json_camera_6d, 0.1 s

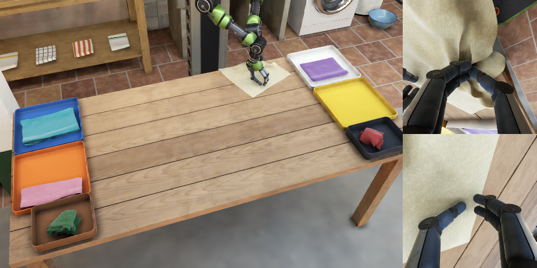R 341 -288 2103, 44 76 47, 75 -2 -66, 12, tips 0 -15 145, 12 14 147, -12 14 147. L 322 -414 2216, 9 83 55, 38 -54 75, 0, tips 0 6 146, 12 -6 147, -12 -6 147. Base. Camera 1393, 0 -67 -74
{"right": {"position": [0.341, -0.288, 2.103], "rotation": [0.492, -0.646, 0.584, 0.752, -0.023, -0.659], "gripper": 0.012, "thumb": [0.000, -0.015, 0.145], "index": [0.012, 0.014, 0.147], "middle": [-0.012, 0.014, 0.147]}, "left": {"position": [0.322, -0.414, 2.216], "rotation": [-0.921, -0.145, 0.363, 0.381, -0.538, 0.752], "gripper": 0.000, "thumb": [0.000, 0.006, 0.146], "index": [0.012, -0.006, 0.147], "middle": [-0.012, -0.006, 0.147]}, "base": [0.000, 0.000, 0.000]}

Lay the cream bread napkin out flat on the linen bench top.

{"right": {"position": [0.340, -0.281, 2.097], "rotation": [0.507, -0.643, 0.574, 0.740, -0.016, -0.672], "gripper": 0.014, "thumb": [0.000, -0.017, 0.145], "index": [0.012, 0.015, 0.147], "middle": [-0.012, 0.014, 0.147]}, "left": {"position": [0.322, -0.414, 2.216], "rotation": [-0.921, -0.145, 0.363, 0.381, -0.538, 0.752], "gripper": 0.001, "thumb": [0.000, -0.004, 0.142], "index": [0.012, 0.002, 0.144], "middle": [-0.012, 0.002, 0.144]}, "base": [0.000, 0.000, 0.000]}
